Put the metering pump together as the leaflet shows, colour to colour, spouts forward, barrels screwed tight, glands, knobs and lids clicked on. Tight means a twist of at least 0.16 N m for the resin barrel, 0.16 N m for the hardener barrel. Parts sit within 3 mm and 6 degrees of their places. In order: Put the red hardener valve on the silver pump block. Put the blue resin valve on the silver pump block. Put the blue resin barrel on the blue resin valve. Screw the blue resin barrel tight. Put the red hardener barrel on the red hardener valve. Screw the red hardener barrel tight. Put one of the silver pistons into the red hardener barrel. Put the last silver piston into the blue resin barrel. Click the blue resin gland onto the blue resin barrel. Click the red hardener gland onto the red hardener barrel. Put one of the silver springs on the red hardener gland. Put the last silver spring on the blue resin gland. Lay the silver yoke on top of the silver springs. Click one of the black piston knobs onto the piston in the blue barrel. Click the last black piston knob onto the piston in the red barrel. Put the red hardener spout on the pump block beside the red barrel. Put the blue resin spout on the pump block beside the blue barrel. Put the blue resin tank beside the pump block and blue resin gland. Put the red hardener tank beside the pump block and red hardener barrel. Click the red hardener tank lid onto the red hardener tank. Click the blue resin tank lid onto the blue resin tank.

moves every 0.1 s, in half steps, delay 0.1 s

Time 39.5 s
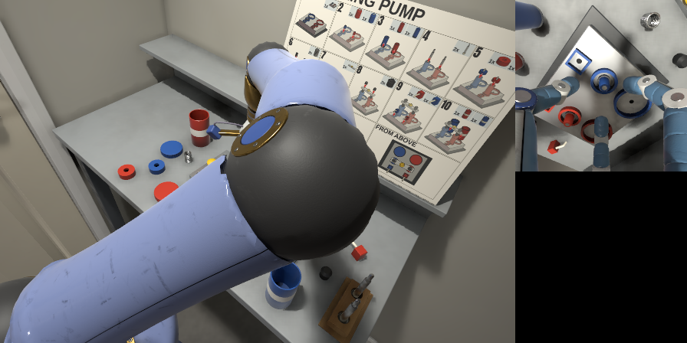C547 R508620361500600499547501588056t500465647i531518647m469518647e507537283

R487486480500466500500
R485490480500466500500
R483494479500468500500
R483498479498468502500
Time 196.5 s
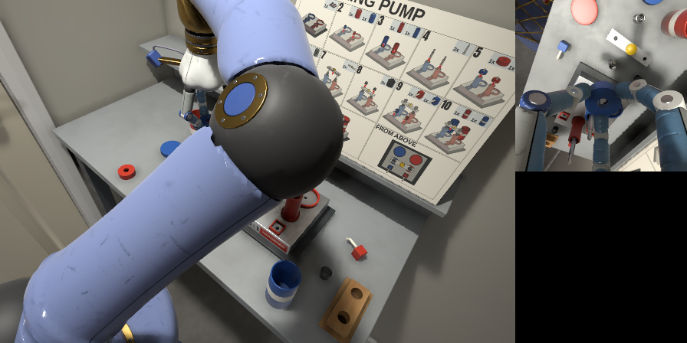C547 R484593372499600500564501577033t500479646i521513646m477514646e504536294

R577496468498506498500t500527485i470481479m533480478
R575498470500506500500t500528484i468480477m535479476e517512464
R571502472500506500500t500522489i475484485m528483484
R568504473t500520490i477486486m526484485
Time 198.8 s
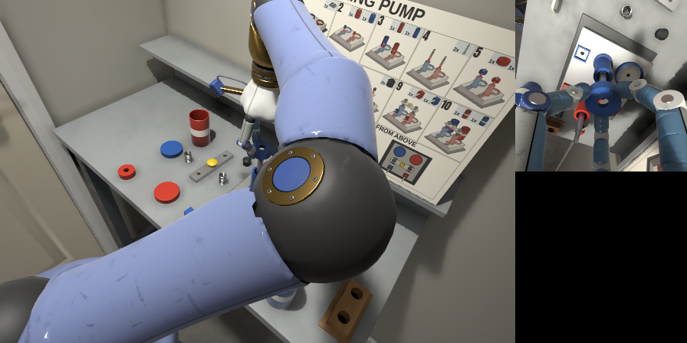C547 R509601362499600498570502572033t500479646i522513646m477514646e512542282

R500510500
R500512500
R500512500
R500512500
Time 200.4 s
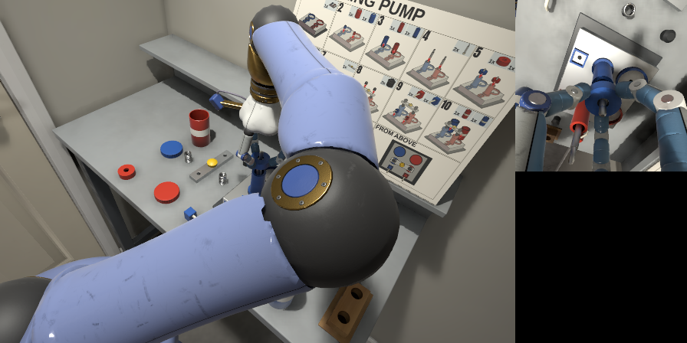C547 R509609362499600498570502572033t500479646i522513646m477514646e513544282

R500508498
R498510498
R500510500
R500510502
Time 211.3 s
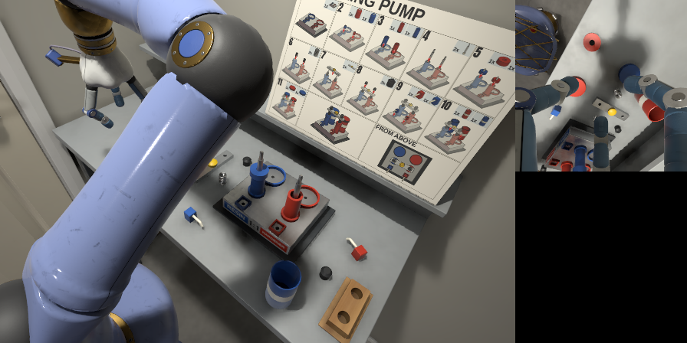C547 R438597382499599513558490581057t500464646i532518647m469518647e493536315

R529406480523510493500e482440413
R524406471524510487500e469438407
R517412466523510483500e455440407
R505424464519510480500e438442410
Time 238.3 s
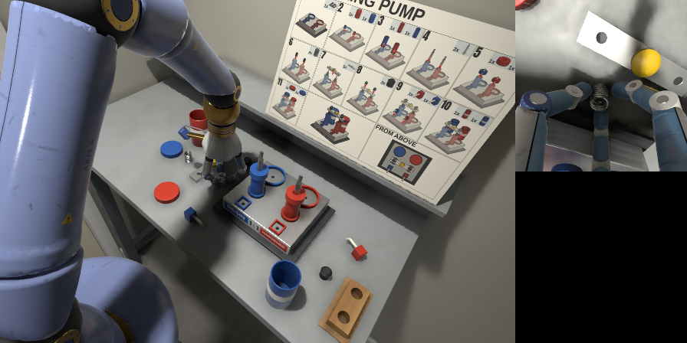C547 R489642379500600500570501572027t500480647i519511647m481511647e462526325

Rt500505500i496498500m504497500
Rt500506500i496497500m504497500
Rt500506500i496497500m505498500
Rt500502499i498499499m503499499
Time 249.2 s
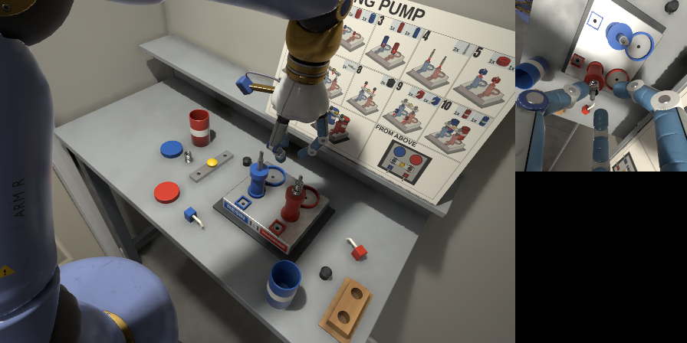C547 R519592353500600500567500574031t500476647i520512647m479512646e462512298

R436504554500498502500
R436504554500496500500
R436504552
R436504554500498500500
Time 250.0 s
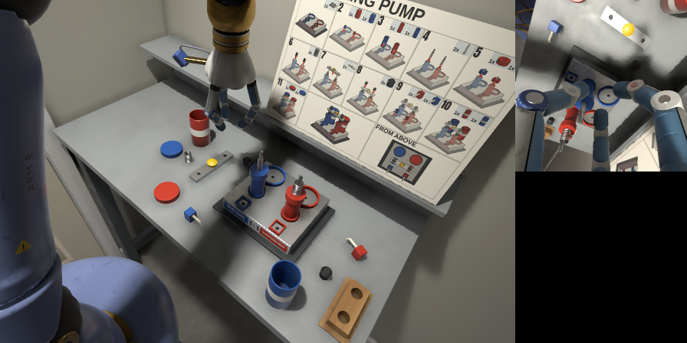C547 R491594376500600499564501577031t500476647i520512647m479512646e456513305

R438518550
R440526550500496500500
R441532548
R443536546
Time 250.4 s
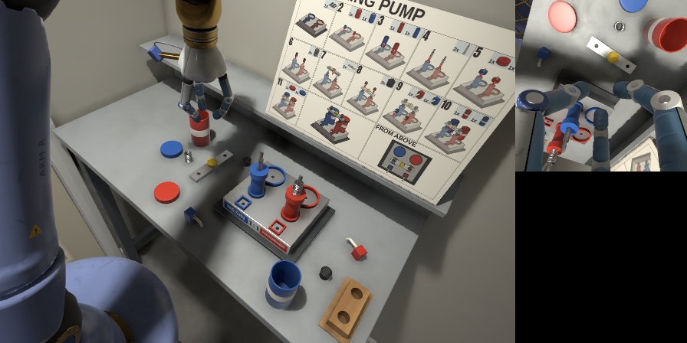C547 R478599386500600499562501578031t500476647i520512647m479512646e454515311

R447542545502498502500
R454554538502496502500
R461564531502496500500
R477572519
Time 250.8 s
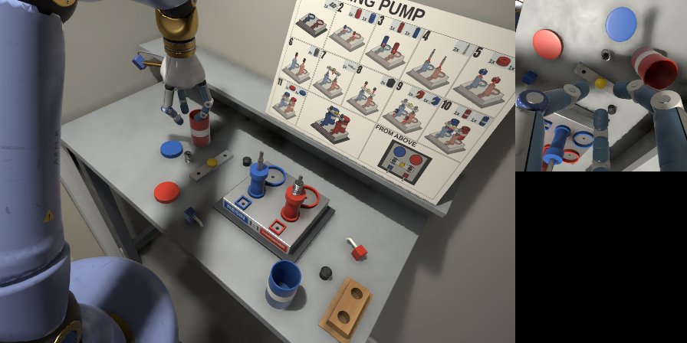C547 R467609395499600499561501579031t500476647i520512647m479512646e452520319

R487578508502498500500
R496576501502496500500
R500568500
R502558500500498500500
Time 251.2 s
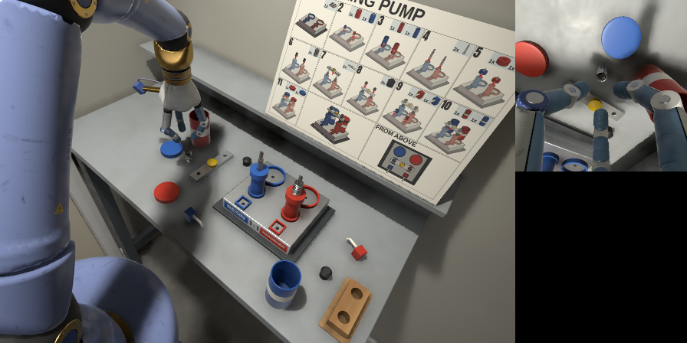C547 R464626397500600499559501580031t500476647i520512647m479512646e452524326

R502544500
R500530498
R500518498
hold
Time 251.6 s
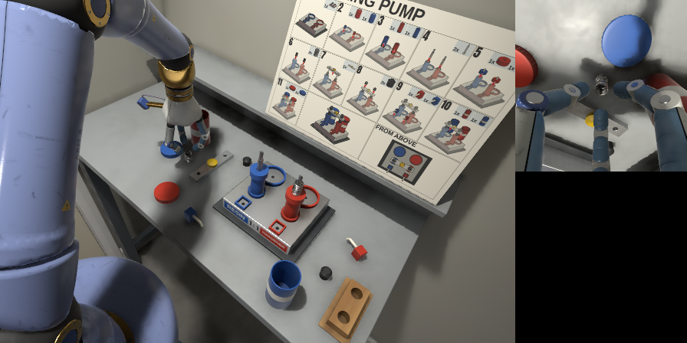C547 R464634397500600499559501581031t500476647i520512647m479512646e453528330

hold
hold
R500504500
R500508500
R500512500
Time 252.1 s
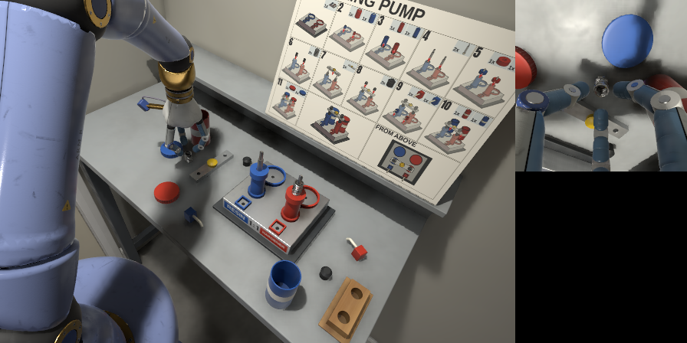C547 R465635397500600499559501581031t500476647i520512647m479512646e453528330

R500516500
R500518500
R500518498
R500516498
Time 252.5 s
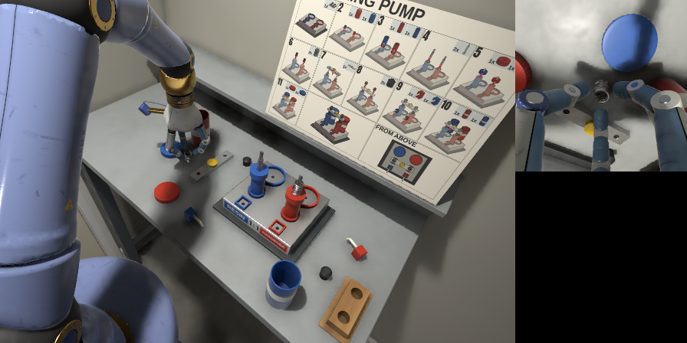C547 R464639397500600499559501581031t500476647i520512647m479512646e453529332

R500512500
R500508500
R500506500
R500504500
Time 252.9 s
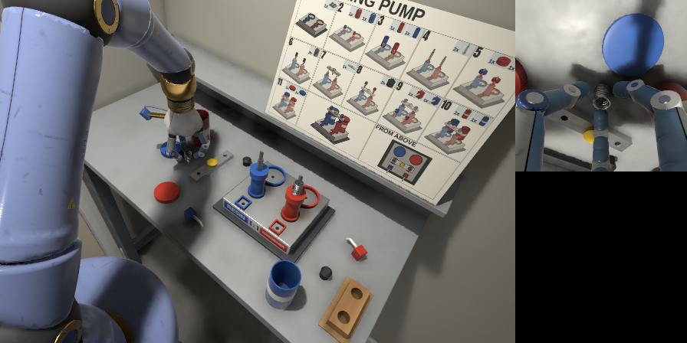C547 R464641397500600499559501581031t500476647i520512647m479512646e453530333

hold
hold
Rt500503500i498498500m502499500
Rt500505500i496497500m504498500
Rt500505500m504498500
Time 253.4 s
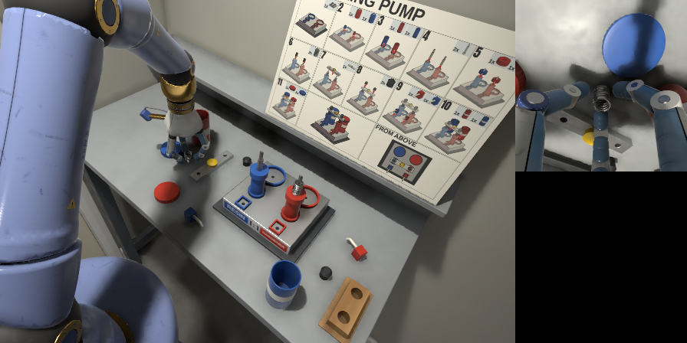C547 R464642397500600499559501581029t500478647i520511647m480511646e453531333

Rt500505500i496498500m504498500
Rt500505500i496498500m504498500
Rt500505500i496498500m504498500
Rt500505500i496498500m504497500
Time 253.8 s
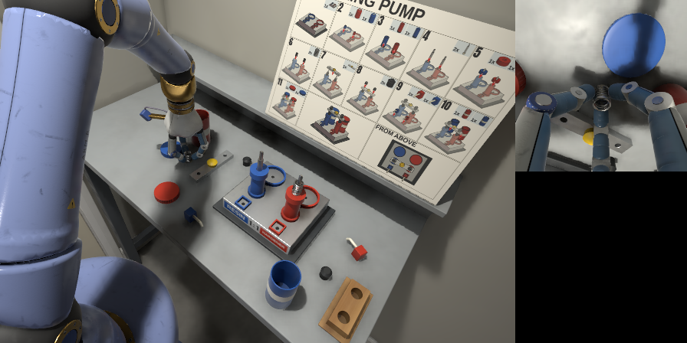C547 R464642397500600499559501581019t500484647i515509647m484509647e453531333

Rt500501499i498499499m502499499
Rt500504497i494496496m506496496
Rt500507496i490494494m510494494
Rt500509496i489494494m511494494
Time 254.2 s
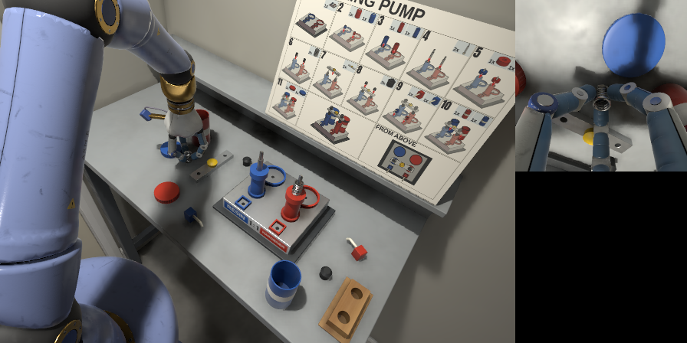C547 R464642397500600499559501581016t500485646i514508646m486508646e453531333

hold
hold
R500494500i490494495
R500486500
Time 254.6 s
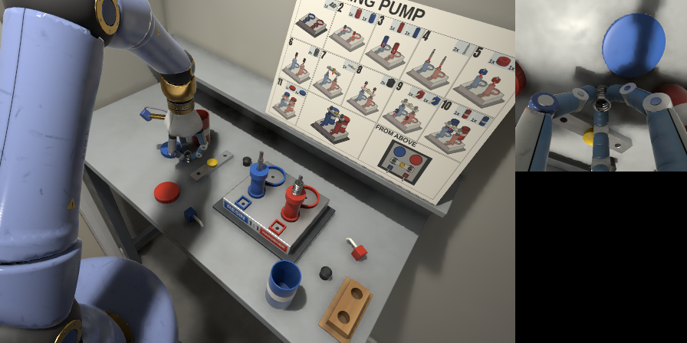C547 R464642397500600499559501581015t500486646i513508646m486508646e453531333

R500474500
R500462500
R500448500
R500436500
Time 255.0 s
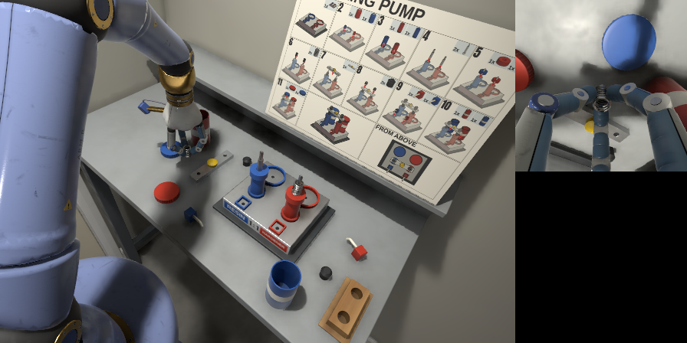C547 R464636397500600500559500581015t500486646i513508646m486508646e453529331

R500426500
R502420500
R506420497
R513422492
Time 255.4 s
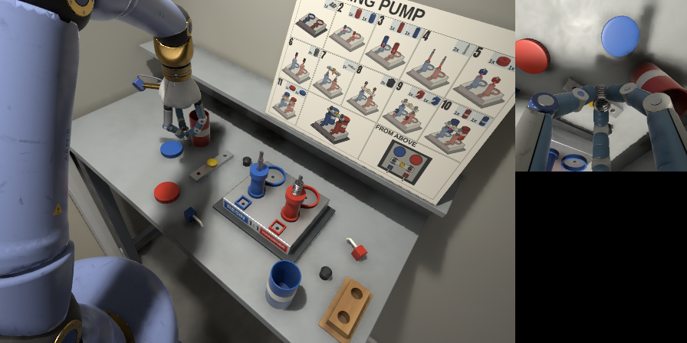C547 R465619397500600500559500581015t500486646i513508646m486508646e452524325

R523426481500502500500
R532432472500504500500
R543442464498506500500
R550450461498506500500
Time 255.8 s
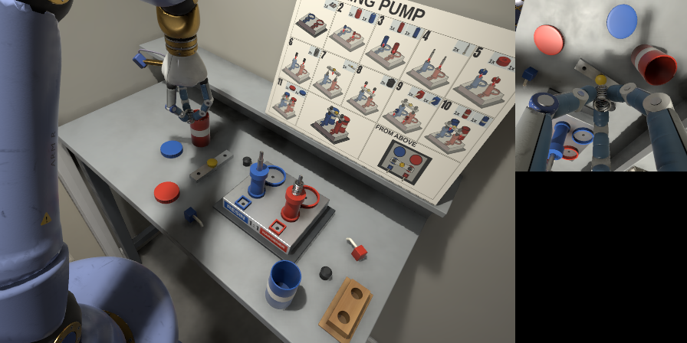C547 R470604392500600500561500580015t500486646i513508646m486508646e452519317

R553456457500506500500
R553458453500506500500
R557464452498506500500
R561472452498506500500
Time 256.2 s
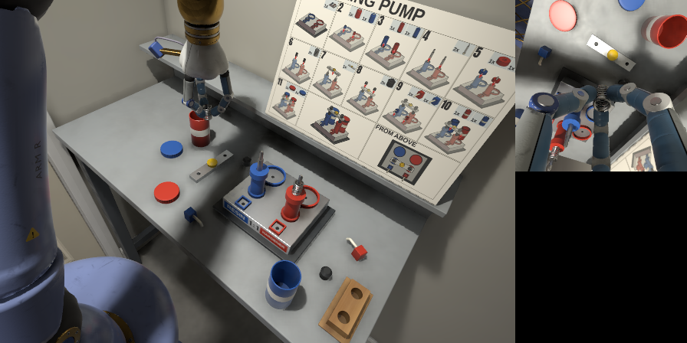C547 R482594383500600501564500577015t500486646i513508646m486508646e454515309

R564480450498506500500
R564488448498506500500
R566494449500506500500
R564498450500506500500
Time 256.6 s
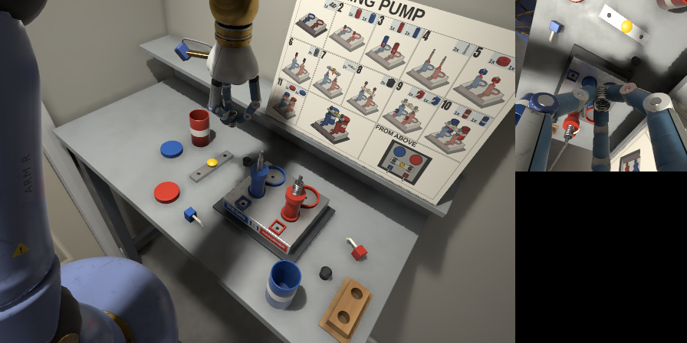C547 R496591372500600500567500574015t500486646i513508646m486508646e456513304

R559502452i491493495
R553506457
R536516471
R520526485
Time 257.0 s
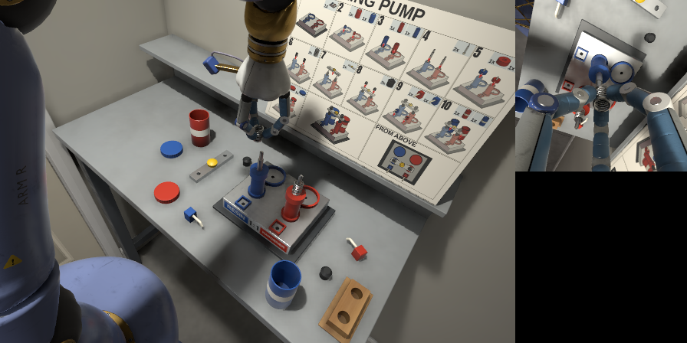C547 R508592363499600500569500572015t500486646i514508646m486508646e459512300

R509526495
R502518498
hold
R498502500500502500500
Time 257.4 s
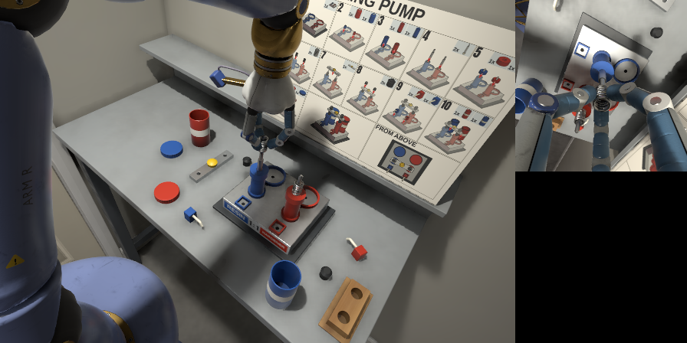C547 R510597362499600500569501572015t500486646i514507646m486508646e460513301

hold
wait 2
R502500502
hold
R502504502
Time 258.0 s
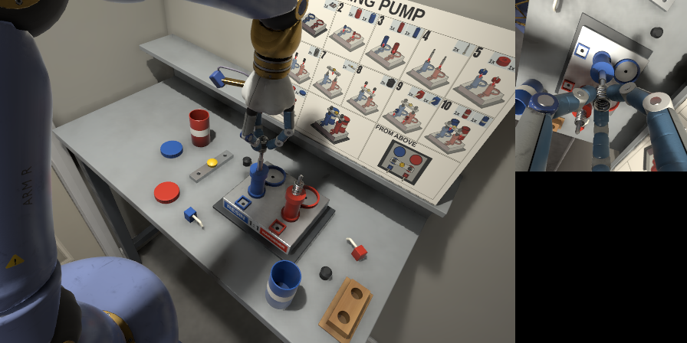C547 R510597362499600500570501572015t500486646i514507646m486508646e460513301

R500508500
R500510500
R500510500
R500510500
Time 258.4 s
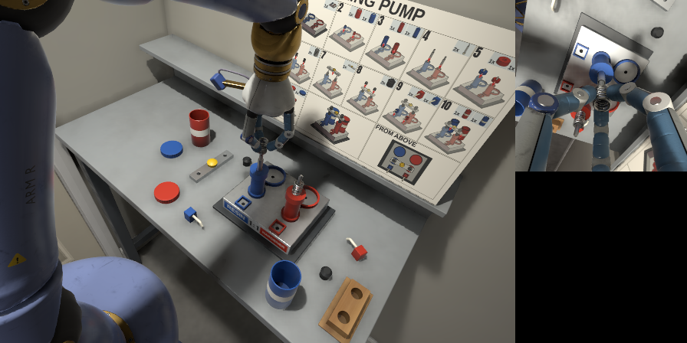C547 R510598362499600500570501572015t500486646i514507646m486508646e460513302

R500512500
R500512500
R500512500i490494495
R500510500
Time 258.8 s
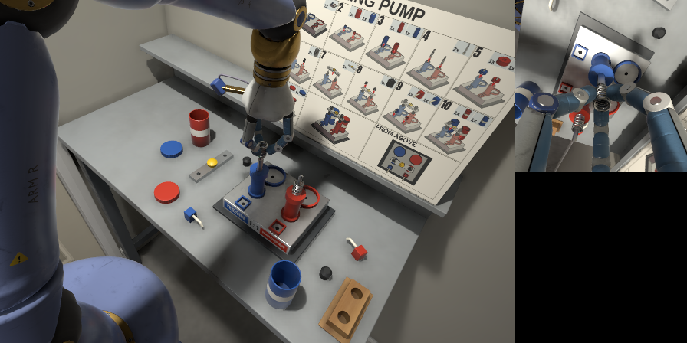C547 R510601362499600500570501572015t500486646i514507646m486508646e461513302

R500510500
R500508498
R500506498
R500504500
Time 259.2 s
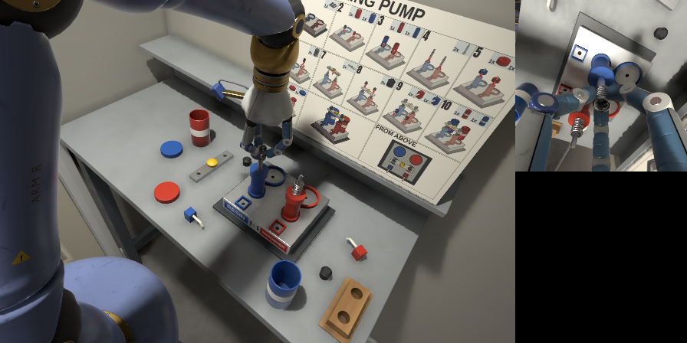C547 R510603362499600500570501572015t500486646i514508646m486508646e461514303

R500504502
R500504502
R500504500
R500504500
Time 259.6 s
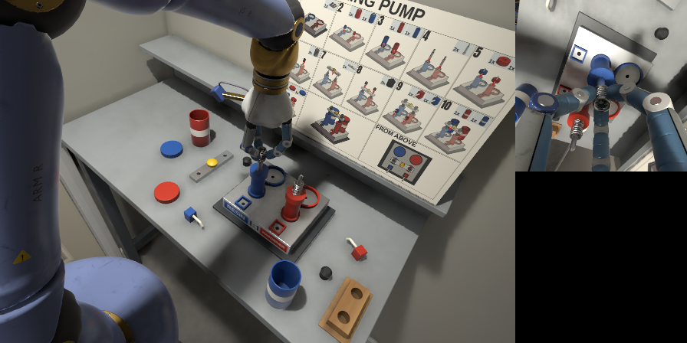C547 R510604362499600500570501572015t500486646i514508646m486508646e461514303

R500506500
R500510500
R500510498
R500510498
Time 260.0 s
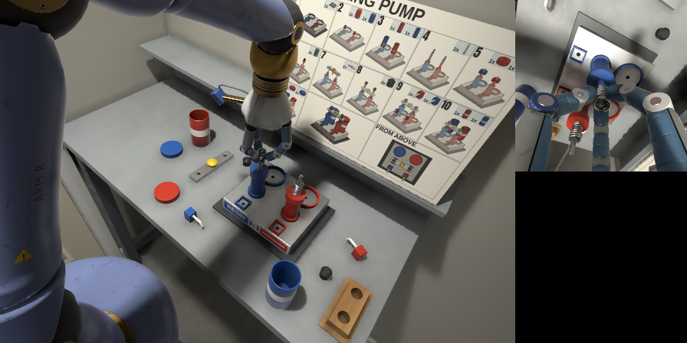C547 R510606362499600500570501572015t500486646i514508646m486508646e462514304

R500510500
R500512500
R500512500
R500510500
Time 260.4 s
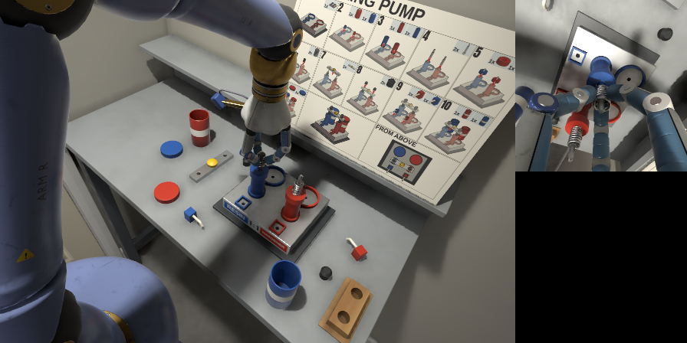C547 R510608362499600500570501572015t500486646i514508646m486508646e462514304

R500508500
R500506500
Ri489495495
R500502500
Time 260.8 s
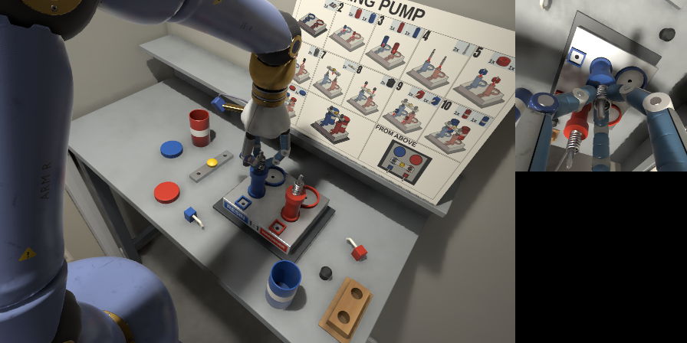C547 R510610362499600500570501572015t500486646i514508646m486508646e462515305

R500502500
R500504500
hold
R500502500
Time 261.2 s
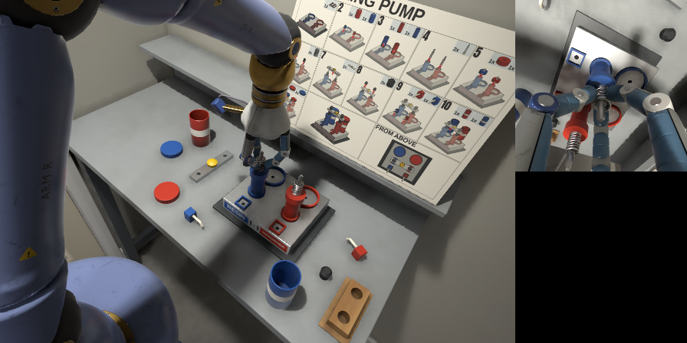C547 R510611362499600500570501572015t500486646i513508646m486508646e463515305

hold
R500502500
hold
R500500500
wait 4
Ri490493495
Ri491494495m509495495
Rt500503498i496497498m504498498
Rt500499500i500501500m499500500
Ri501501500m499501500
Rt500498500i501501500m499501500
Rt500498500i502501500m498501500
Rt500496500i503502500m497502500
Rt500490500i508505500m492505500
Ri508504500m494504500
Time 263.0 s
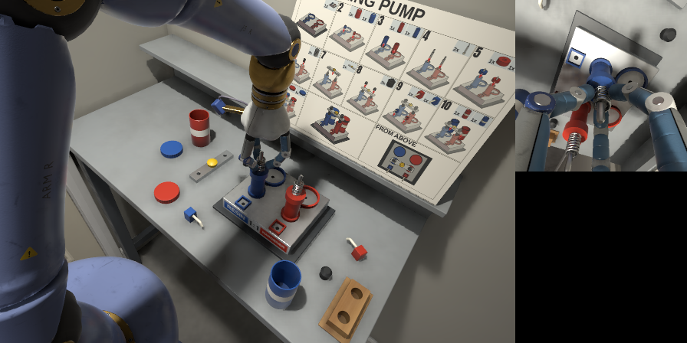C547 R510611362499600500570501572021t500482646i516510646m483510646e463515305

Rt500493500m495503500
hold
hold
hold
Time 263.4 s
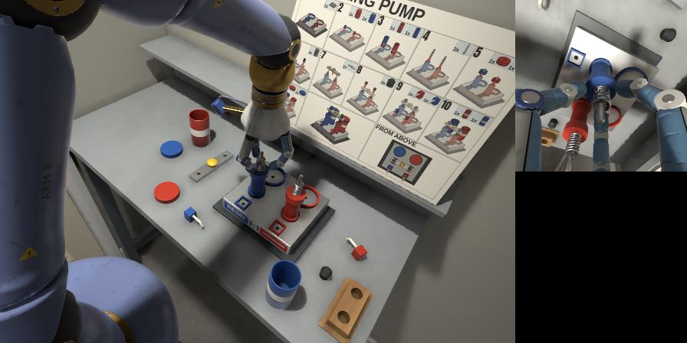C547 R510611362499600500570501572039t500473646i524514647m477514646e463515305

hold
R500496498
R500492498
R500486500
R500482500
R500474500
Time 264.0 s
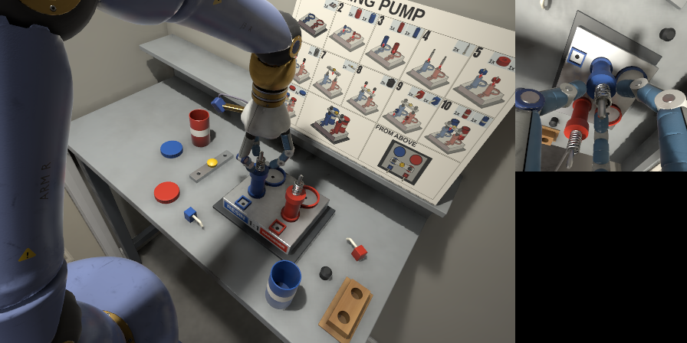C547 R510609362499600500570501572039t500473646i524514647m476514646e462515305

R500466500
R500460500
R498458498
R495458503500496500500
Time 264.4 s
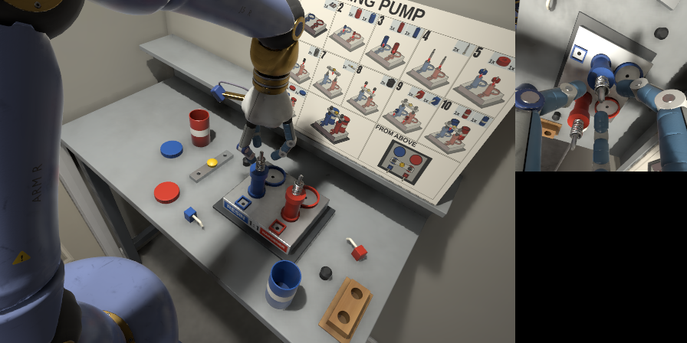C547 R510603362499600500570500572039t500473646i524514647m476514646e461513303

R493462509500490500500
R485474518500480500500
R476488525498472500500
R471500530500468500500
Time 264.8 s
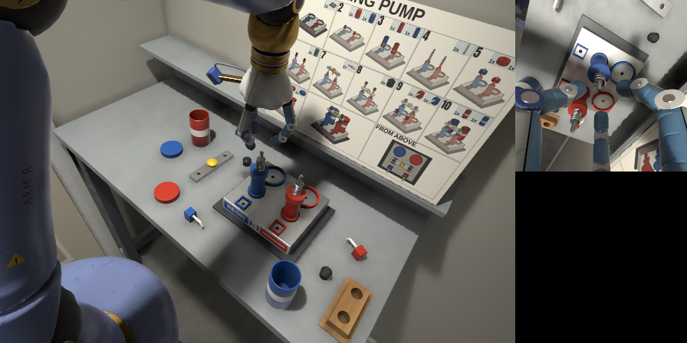C547 R508595364500600500564500577039t500473646i524514647m476514646e460513301

R471508530500468500500
R471512530500466500500
R471514530500466500500
R473514531500468500500
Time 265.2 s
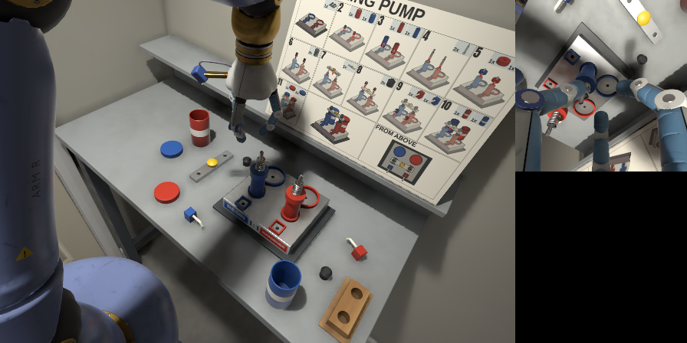C547 R502596370500600499543501590039t500473646i524514647m476514646e459514304

R473512531500468500500
R471512530500468500500
R471514530502466502500
R472514528502466500500
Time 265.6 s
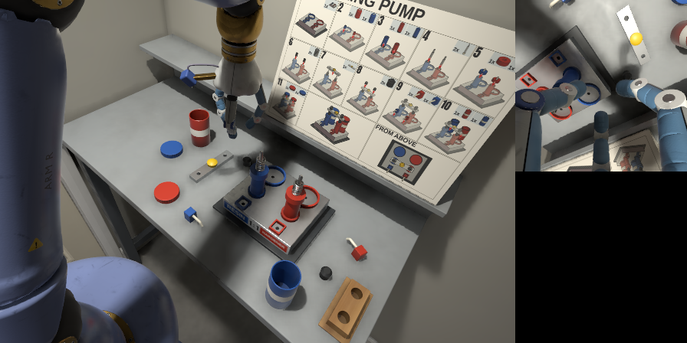C547 R496599377500600499520501598039t500473646i524514647m476514646e460515308

R472514526500468500500
R472514526500468500500
R474516529500468500500
R476520527500468500500
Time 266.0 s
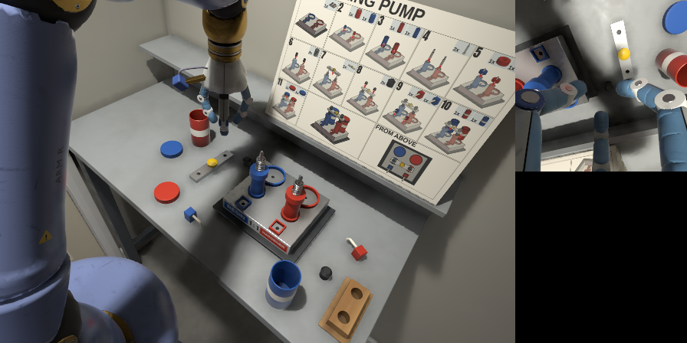C547 R490602383500600499495501600039t500473646i524514647m476514646e460517311

R476526525500466500500
R479528521502466500500
R481532518502468500500
R486534516500468500500
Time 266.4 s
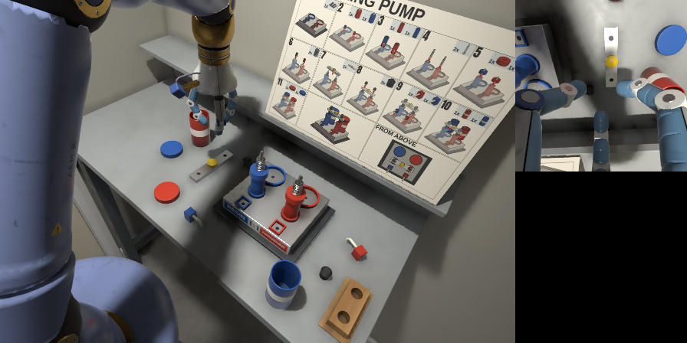C547 R484607388500600499470501596039t500473646i524514647m476514646e460519315

R488538512500468500500
R491540509500468500500
R493540505500468500500
R495542503502466500500
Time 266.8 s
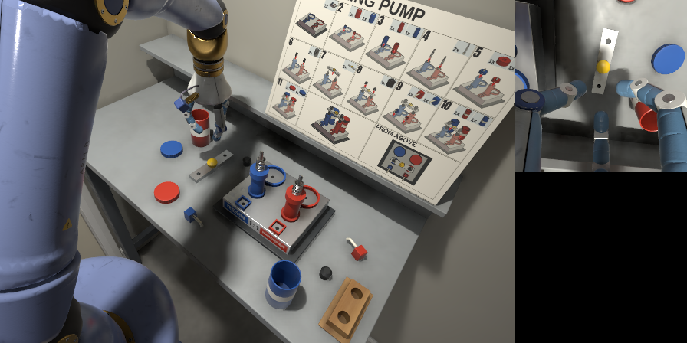C547 R482615391501600499449501586039t500473646i524514647m476514646e462522319

R500542502502468500500
R502542500500472500500
R500540502500476500500
R500538500500486500500
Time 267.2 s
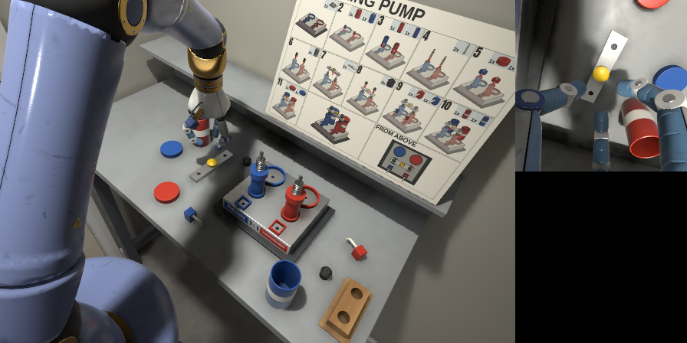C547 R481625392500600499430501571039t500473646i524514647m476514646e464524322

R500534498
R500530498
R500524500
R500514500
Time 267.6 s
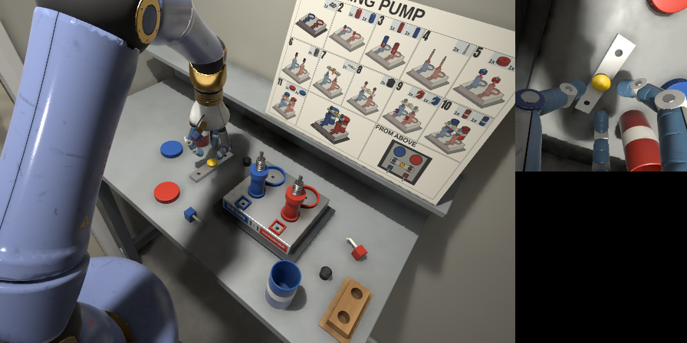C547 R481632392500600499426501567039t500473646i524514647m476514646e466527325

R500508500
R500504500
hold
hold
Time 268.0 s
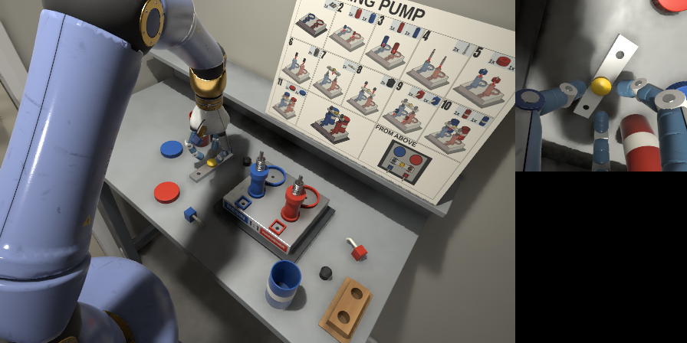C547 R481635392500600499426501567039t500473646i524514647m476514646e466528325

hold
R500502500
R500506502
R502508502
R502510500
R500510500
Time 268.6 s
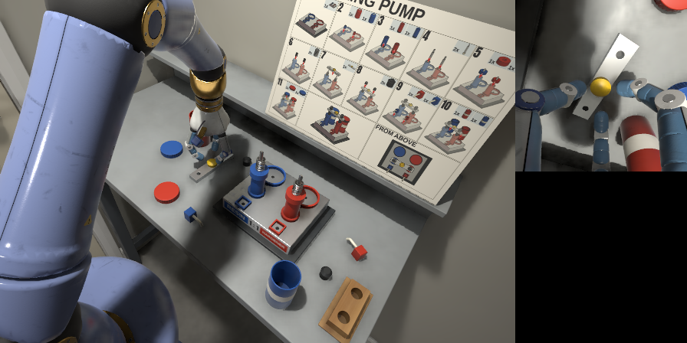C547 R481636392500600499426501567039t500473646i524514647m476514646e467528326

R500510500
R500510500
R500512498
R500512500
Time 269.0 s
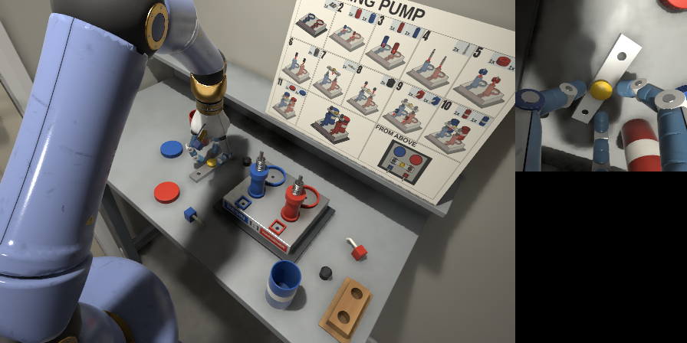C547 R482638392500600499426501567039t500473646i524514647m476514646e467529327

R500512500
R500510500
R500508500
R500506500
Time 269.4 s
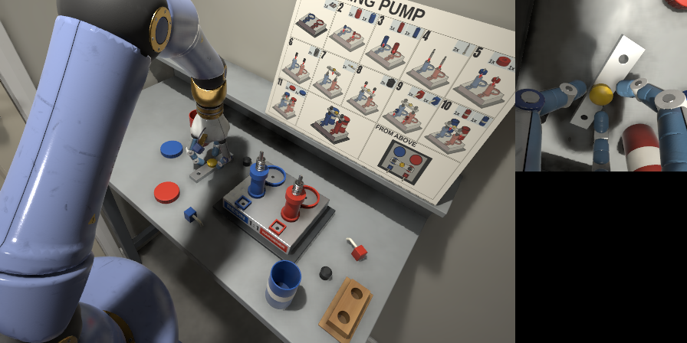C547 R482641392500600499426501567039t500473646i524514647m476514646e467530328

R500504498
R500502498
R500502500
hold
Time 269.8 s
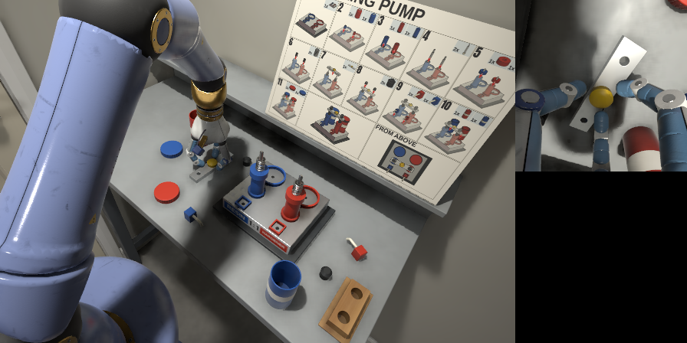C547 R481642392500600499426501567038t500473646i524513646m477514646e468531328

R500500500
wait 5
Rt500501500i499500500m501500500
Rt500504500i496498500m503498500
hold
Rt500504500m503498500
Rt500504500i496498500m503498500
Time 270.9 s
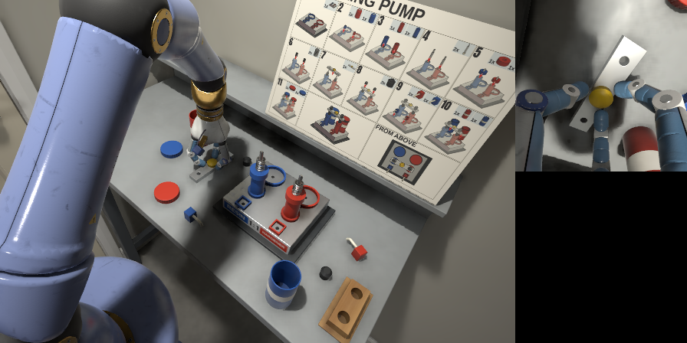C547 R481642392500600499426501567032t500476646i521512646m479512646e468531328

Rt500504500i496498500m503498500
Rt500504500m504498500
Rt500499500i496498500
Rt500502499i498499499m502499499
Rt500510496i488493494m512493494
Rt500518491i479488487m521488487
